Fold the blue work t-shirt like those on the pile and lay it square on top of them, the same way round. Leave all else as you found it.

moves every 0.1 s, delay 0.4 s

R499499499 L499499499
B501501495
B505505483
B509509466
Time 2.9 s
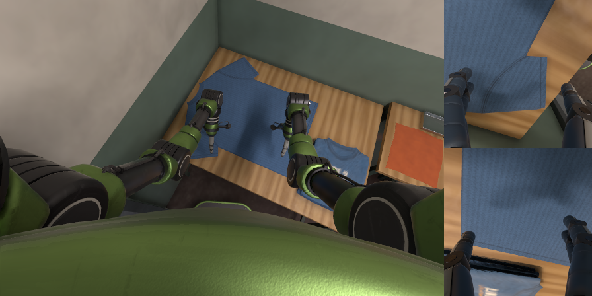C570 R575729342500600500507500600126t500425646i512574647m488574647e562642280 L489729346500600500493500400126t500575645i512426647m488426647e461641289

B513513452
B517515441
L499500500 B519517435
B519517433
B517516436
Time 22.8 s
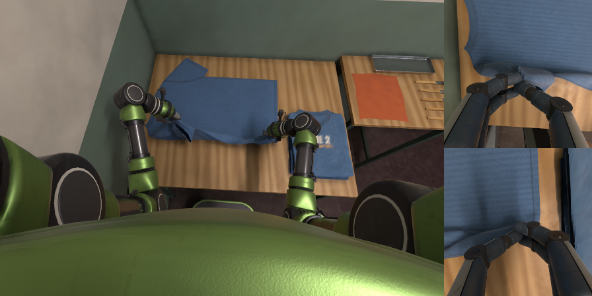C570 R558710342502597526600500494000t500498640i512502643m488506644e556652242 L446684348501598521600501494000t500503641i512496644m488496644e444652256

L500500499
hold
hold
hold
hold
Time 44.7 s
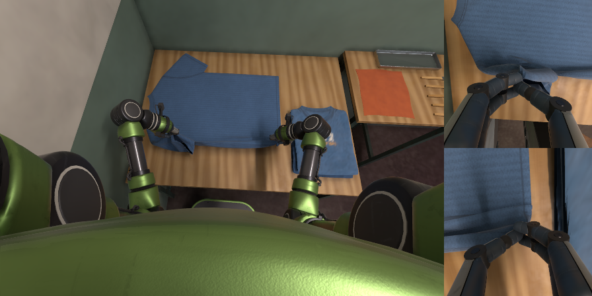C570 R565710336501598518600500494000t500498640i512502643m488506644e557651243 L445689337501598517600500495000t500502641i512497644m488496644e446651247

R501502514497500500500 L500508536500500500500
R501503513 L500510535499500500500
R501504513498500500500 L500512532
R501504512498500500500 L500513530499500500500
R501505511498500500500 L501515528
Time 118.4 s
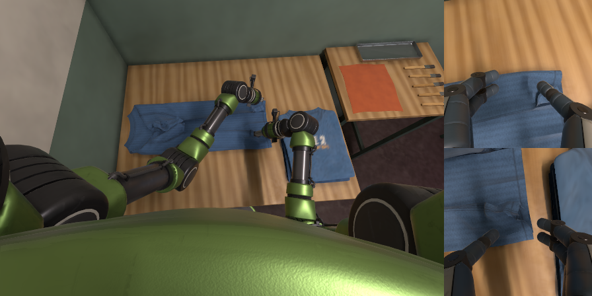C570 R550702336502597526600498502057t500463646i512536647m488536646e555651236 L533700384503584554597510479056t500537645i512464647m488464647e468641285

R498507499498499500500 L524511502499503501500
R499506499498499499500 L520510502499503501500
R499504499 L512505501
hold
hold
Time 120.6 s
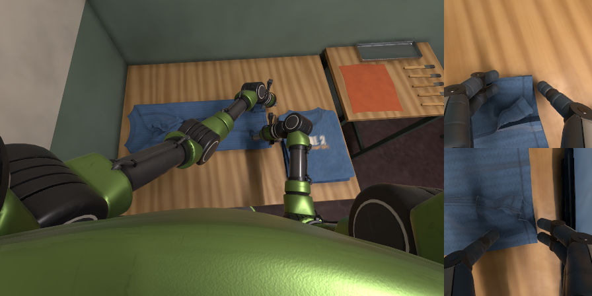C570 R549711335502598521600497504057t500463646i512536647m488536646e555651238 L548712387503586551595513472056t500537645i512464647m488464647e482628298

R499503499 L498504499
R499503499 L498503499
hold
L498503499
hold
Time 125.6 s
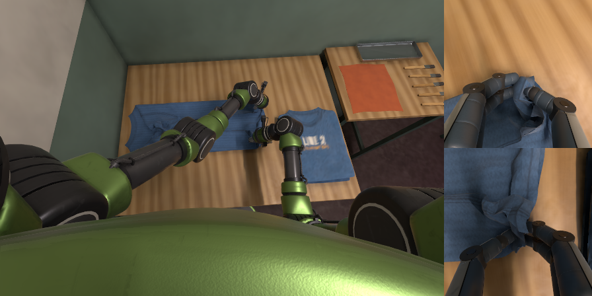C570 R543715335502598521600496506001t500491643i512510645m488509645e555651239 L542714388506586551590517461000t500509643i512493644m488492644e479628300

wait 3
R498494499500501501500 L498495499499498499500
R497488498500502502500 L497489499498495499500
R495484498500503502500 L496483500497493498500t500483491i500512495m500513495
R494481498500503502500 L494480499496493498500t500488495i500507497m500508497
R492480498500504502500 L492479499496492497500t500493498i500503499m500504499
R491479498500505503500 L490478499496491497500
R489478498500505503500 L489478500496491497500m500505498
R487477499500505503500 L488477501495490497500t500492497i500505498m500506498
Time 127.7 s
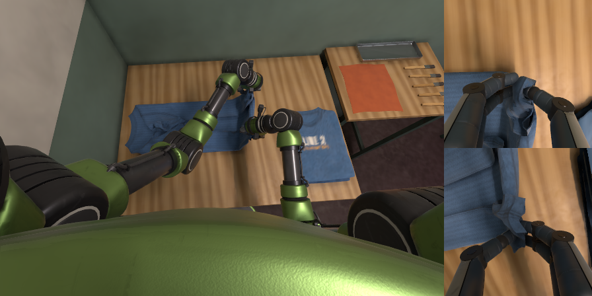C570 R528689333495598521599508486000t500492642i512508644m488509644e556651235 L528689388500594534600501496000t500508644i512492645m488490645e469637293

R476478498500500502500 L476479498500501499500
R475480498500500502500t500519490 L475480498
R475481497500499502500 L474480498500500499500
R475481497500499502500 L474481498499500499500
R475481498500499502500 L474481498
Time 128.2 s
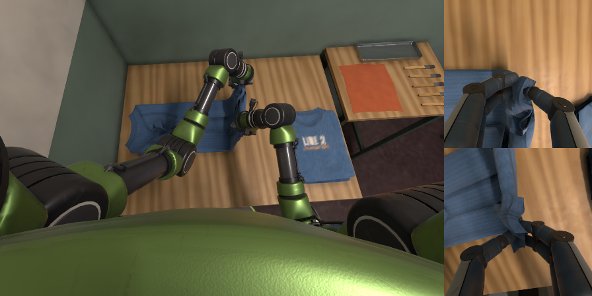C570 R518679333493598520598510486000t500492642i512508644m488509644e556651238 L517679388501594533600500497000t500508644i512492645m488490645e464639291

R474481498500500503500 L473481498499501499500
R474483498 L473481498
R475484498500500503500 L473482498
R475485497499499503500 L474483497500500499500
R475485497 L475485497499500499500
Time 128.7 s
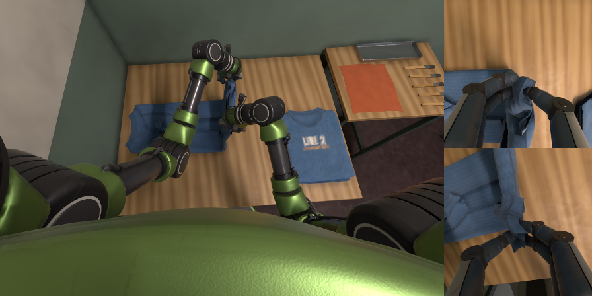C570 R506670332490597520598513486000t500492643i512508644m488509644e555651243 L505670387503595532600498496000t500508644i512492645m488490645e460640290

R475486496500499502500 L476487497499501499500
R476488496500500502500 L476489498499501499500
R478489497500500503500 L477490497
R479491497 L478491497500500499500
R481492498500499502500 L481492497500500499500
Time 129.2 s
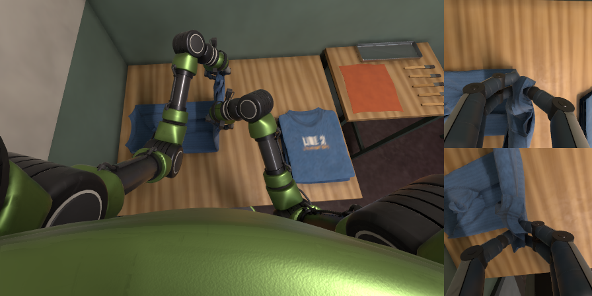C570 R495663331486597519598516487000t500492643i512508644m488509644e552651248 L494663387505595532600496495000t500508644i512492645m488490645e455641291

R484494498 L483494498
R490496498 L489496499
R495498498500500501500
R499499499
hold
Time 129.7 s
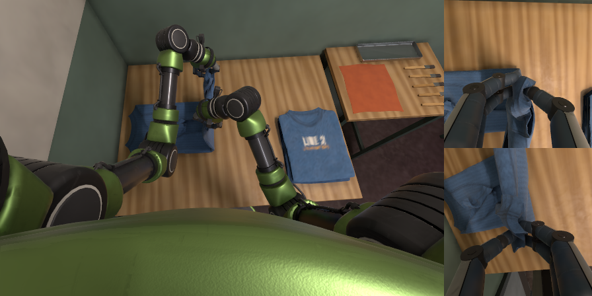C570 R486660331483597519597519488000t500492643i512508644m488509644e549650252 L484659386507595531600494494000t500508644i512492645m488490645e452641290

hold
hold
hold
R501499499 L502499499
hold
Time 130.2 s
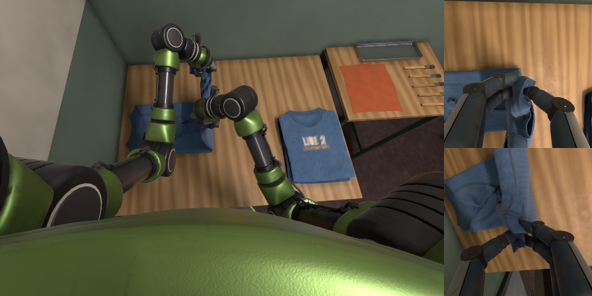C570 R484659330483597519597520488000t500492643i512508644m488509644e549650252 L483659386507595531600495495000t500508644i512492645m488490645e451641290

hold
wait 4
R494498498 L494498498
R488496497500500501500 L488497497500500499500
R482496497 L482496496
R480497497500500502500 L479497497499501499500
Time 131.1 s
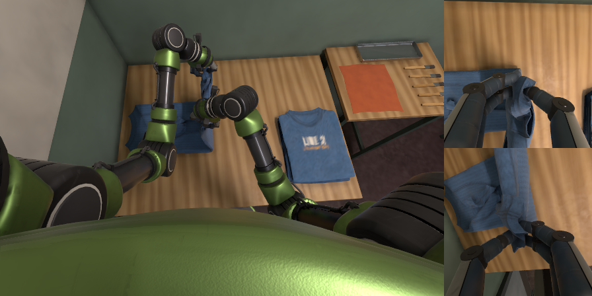C570 R484659330483597519597520488000t500492643i512508644m488509644e549650252 L483659386507595531600495495000t500508644i512492645m488490645e451641290

R478499497500499503500 L476500497499501499500
R477501497500499504500 L475502498499501498500
R475503498500499504500 L474504497499501498500
R474505498500499504500 L473505497499501498500
R474507498499499504500i500485493 L472507497499501498500
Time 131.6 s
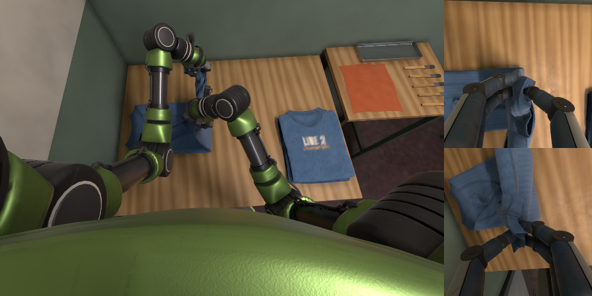C570 R477658330481596518597522488000t500492643i512508644m488509644e547650254 L476658385509595530600493494000t500508644i512492645m488490645e448642290

R473509497499499505500 L472509496499501498500
R473510497500499505500 L472511497499501497500
R473511497500499505500 L472512497499501497500
R473512497500499505500 L472513498499501497500
R473513496500499506500 L472513498499501498500
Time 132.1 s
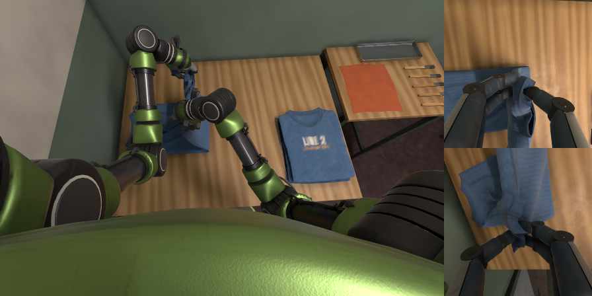C570 R465661329475595517596527489000t500492643i512508644m488509644e544649256 L463661384512595529599489492000t500508644i512492645m488490645e443642289

R474514496500499506500 L473514498499501499500
R474515497499499506500i500485493 L474515498
R474516497499499505500 L474516498499500502500
R474517497500499505500 L474516498500500503500
R475518497500499505500 L475517497500500504500
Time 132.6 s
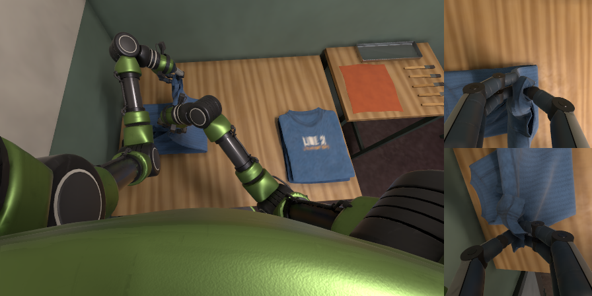C570 R452667328467593516593535491000t500492643i512508644m488508644e542649256 L450668383517595527598485491000t500508644i512492645m488490645e439642288

R476519497499499505500 L476517496500500504500
R477519497499499505500 L477518496499500504500
R478518497499500505500 L477518497499499504500
R479518497500500505500 L478519498499499504500
R480519498500499505500 L479519498500500504500
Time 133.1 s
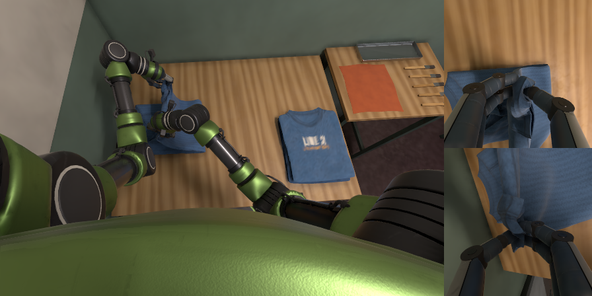C570 R440675327460591514591541492000t500492643i512508644m488508644e538648258 L438676383514595526599489490000t500508644i512492645m488490645e435642288

R481520498500499504500 L480520498500500504500
R481521498 L482520497500499505500
R482521498 L482520497500499505500
R483521498501501500500 L483520496500499506500
R485520498 L484520497499499506500
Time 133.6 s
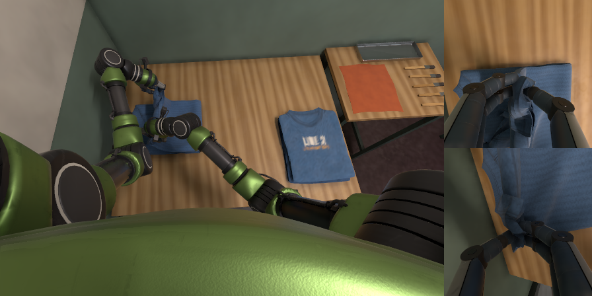C570 R429685327454588513588547492000t500492643i512508644m488508644e534647260 L428685382508596525599494491000t500508644i512492645m488490645e433642288

R486520497501501499500 L486520498499499506500i500506498
R487520497501501499500 L487520498499499506500
R488520497501501499500 L488519497500499505500
R489519497501501499500 L489518498500499505500m500507498
R491518497 L490518498500499505500
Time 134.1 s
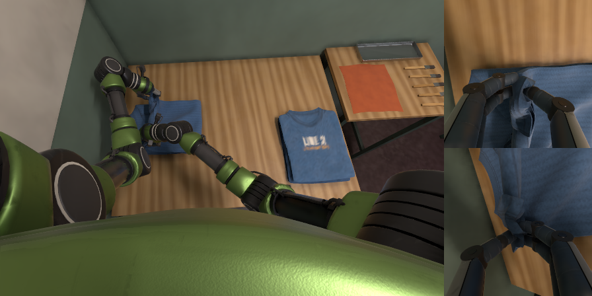C570 R421695326454588514588547492000t500492643i512508644m488508644e529645263 L419695381500597524600502493000t500508644i512492645m488490645e432642288

R493517498501501500500 L493517499500499504500
R494516498501501500500 L494516499500499504500t500492496
R496516498 L496515499500500504500
R497514498 L498513499500500504500m500507497
R499509498 L499508499
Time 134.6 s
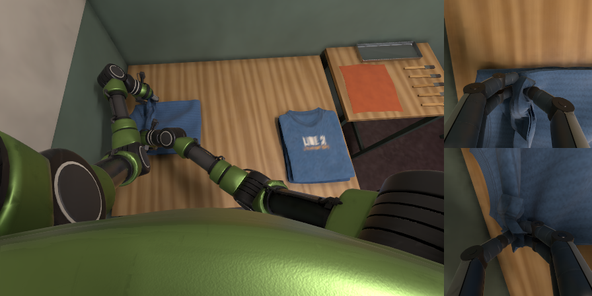C570 R416704326456588515588546491000t500492643i512508644m488508644e524642265 L414704381492597524599510494000t500508644i512492645m488490646e432641288

hold
hold
R501499499
hold
hold
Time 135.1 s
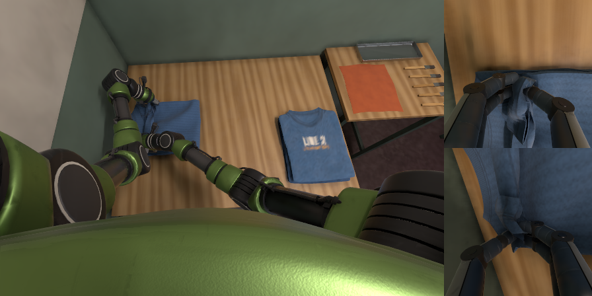C570 R415709325456588516589546491000t500492643i512508644m488508644e521641266 L412710381488596524599514494000t500508643i512492645m488491646e432641288

L499499499500500501500
L496500499500500502500
L493500499500500503500
L492500499500500504500
L492500499500500504500
L493501499500500504500
hold
Lt500492497
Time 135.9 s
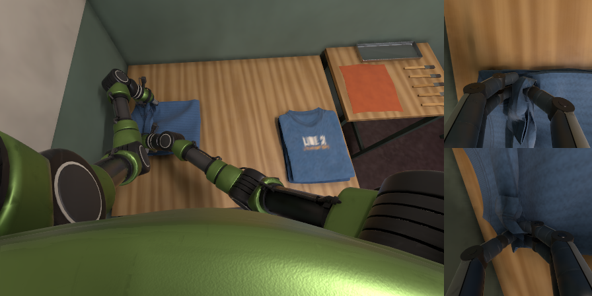C570 R415709326456588516589546491000t500492643i512508644m488508644e521641266 L410710381485596523598517494000t500508643i512492645m488490646e431641288

L500499499
hold
hold
R501499499500500499500t500516491i500488494m500488494 Lt500494497i500504498m500505497
Rt500503498i500500499m500499499 Lt500504500i500495500m500497500
Rt500487502i500513502m500513502 Lt500515502i500485502m500487501
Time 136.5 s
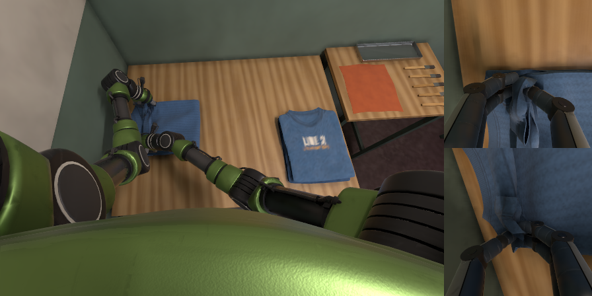C570 R415709326456588516589546491000t500492643i512508644m488508644e521641266 L408710381481595523598520494000t500508644i512492645m488490646e431641288

Rt500481502i500518502m500517502 Lt500519502i500483501m500485501
Rt500480503i500519502m500518502 Lt500518502i500486501m500486501
Rt500489501i500510501m500515501 Li500493500m500493500
Rt500497501m500511501 Lt500506500
Rt500501500i500502500
hold
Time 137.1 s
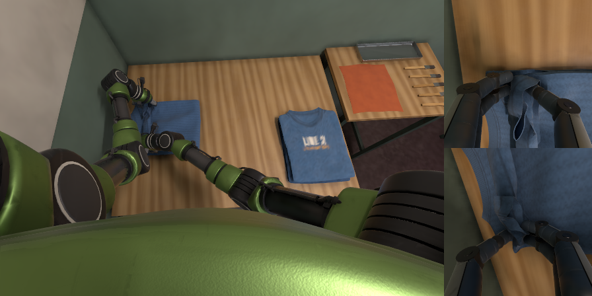C570 R415709325457589516589545491025t500478645i512520646m488520646e521641266 L408710381481595523598521494027t500522645i512479646m488478647e431641288

Ri500501500m500502500 Lt500501500
Ri500499500m500500501 Lt500500501
Rm500499500 Lt500499500
R499499499500500501500m500499500 L499498499500500501500
R495499499500500502500m500498500 L496497498500500503500t500499500
R491498499500500504500 L493497498500500504500
R489498499500500505500m500498500 L490497497499500506500t500499500
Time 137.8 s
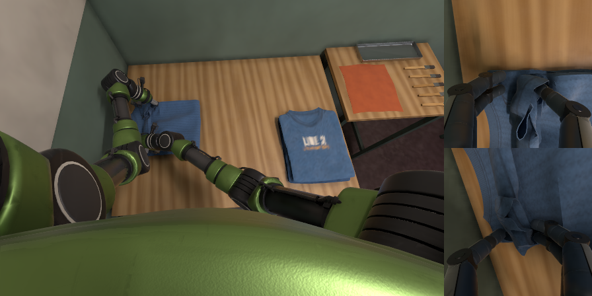C570 R415709326457589516589545491039t500473646i512526646m488530647e521641266 L408710381481595523598521494038t500529646i512474646m488474647e431641288

R487498499500500505500m500498500 L488496497499500507500
R486498498500500505500m500498500 L488495497499500508500
R484497498500500506500m500498500 L488496497500500508500
R484497498500500508500i500500501m500498500 L487496497500500508500
R483497499500500509500 L485496497500500509500
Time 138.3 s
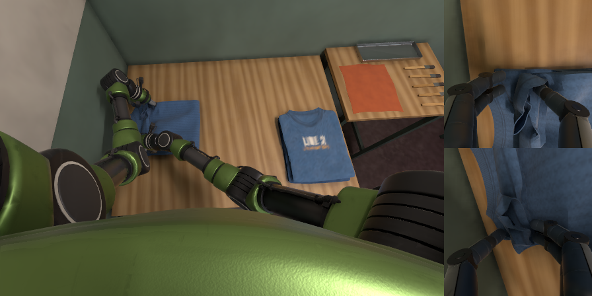C570 R411709326452586516586549491037t500473646i512526646m488528647e518639268 L404709380475594523596527494037t500528645i512474646m488474647e431641288

R483497499499500509500 L484495497499500509500
R485495499499500509500m500499500 L486495498499500509500
R490494499499500508500 L491494499500500508500
R495491499500501507500 L496491499
R499487500 L500487498
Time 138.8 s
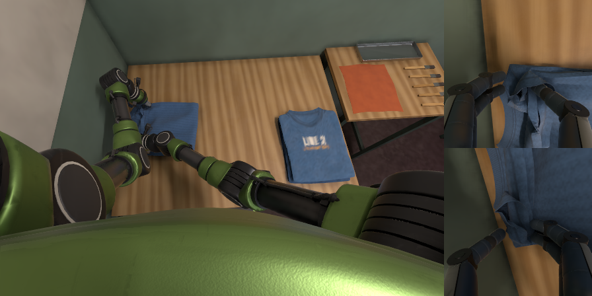C570 R402708325443580515580559491036t500473646i512526647m488526647e512634271 L397708379463590522592539493037t500528645i512474646m488474647e432642287

R502483500500500503500i500500499 L502483498500500500500
R505479500500500502500m500501500 L504480498500500499500
R508478500500500502500 L505480497500499498500
R508479500 L506481497
R507483500 L505485498500500499500
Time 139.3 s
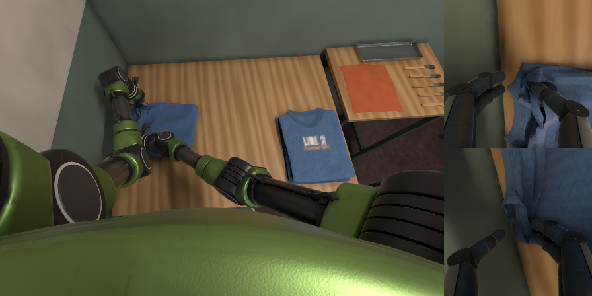C570 R399704326436575515574566490036t500473646i512526647m488525647e512634271 L395704379457588522589545493037t500528645i512474646m488474647e433642286

R504490499500500501500
hold
hold
hold
hold
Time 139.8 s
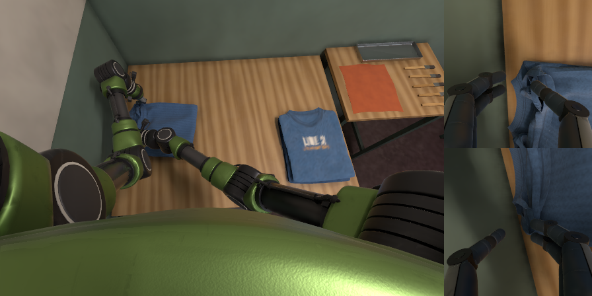C570 R402696326434574515573567490036t500473646i512526646m488526647e518639268 L396697378459588522590543494037t500528645i512474646m488474647e433643286

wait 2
R501498499
R501495499e499496501 L501495499e499496501
R501489499e499490501 L501489499e499490501
R501482499e499482501 L501481499e499482501
R501474499e500478500 L501474499e499477501
R501470499e501476500 L501470498e499475502
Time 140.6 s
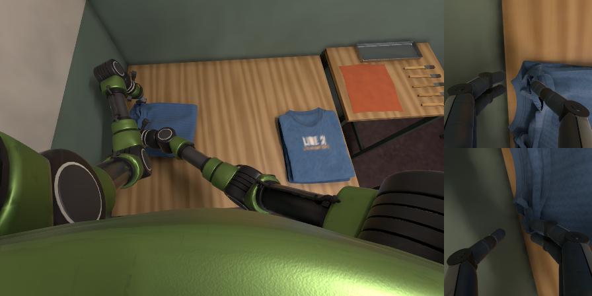C570 R402696326434574515573568490036t500473646i512526646m488526647e518639268 L396697378459588522590543494037t500528645i512474646m488474647e433643286

R502470499e501476500 L501470499e499475502
R501472499e500476500 L501472499e499475502
R501476499e499475501 L501476499e499475502
R501475499e499475501 L501475499e499475501
R501475499e499475501 L501476499e499475501
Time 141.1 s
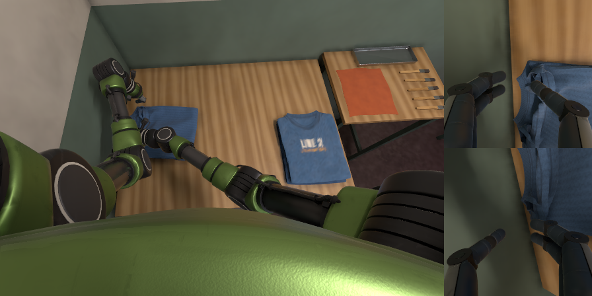C570 R402694326434574515573568490036t500473646i512526646m488526647e519639267 L396695378459588522590543494037t500528645i512474646m488474647e433643286

R501474498e499475501 L501475499e499475501
R501476498e499475501 L501475498e499475501
R501475498e499475501 L501475499e499475501
R501476499e499475501 L501476499e499475502
R501480499e497474502 L501480499e499475502
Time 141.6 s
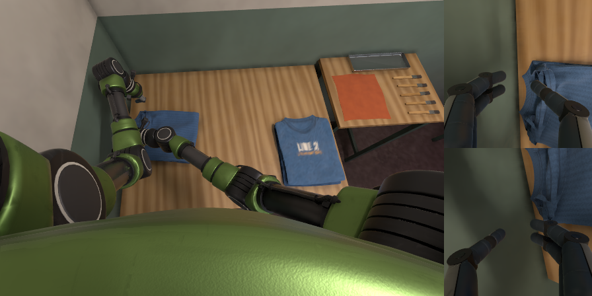C570 R402694326434574515573568490036t500473646i512526646m488526647e519639267 L396695378459589522590543494037t500528645i512474646m488474647e433643286

R502488499e497479503 L501487499e499481501
hold
R501498499
hold
hold
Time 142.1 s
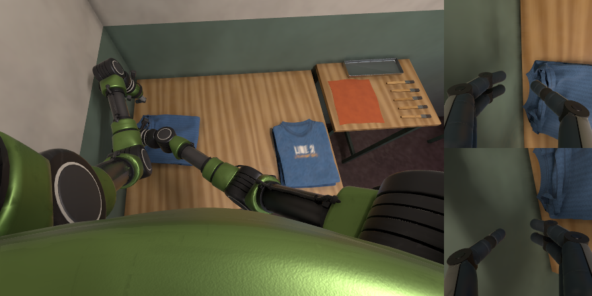C570 R402696326434574515573568490036t500473646i512526646m488526647e518639268 L396696378459588522590543494037t500528645i512474646m488474647e433643286

R501498499
Rt500499500i500501500m500501500 Lt500501500i500498500m500499500
R504499498t500497500i500503500m500503500 L502498498500502500500t500502500i500497500m500497500
R508500498500500499500 L505499497500504499500
R513501498500499498500 L508499496500507499500
R515502498500499497500 L510499496500509499500t500501500
R517503498500499497500 L511499496500510499500
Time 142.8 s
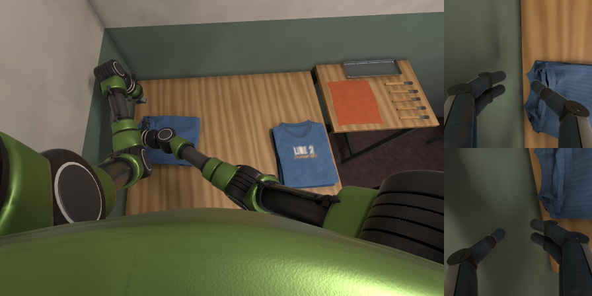C570 R402696326434574515573568490038t500472646i512527646m488527647e518639267 L397697378459589522590543493039t500528645i512473647m488473647e433643286

R517503498500499497500 L511500496500510499500
R518504498500499496500 L511501497500511499500
R517504498500499496500 L512501498500511499500
R518504498500499496500 L513500497500512498500
R519505498500499496500 L513500497501513498500
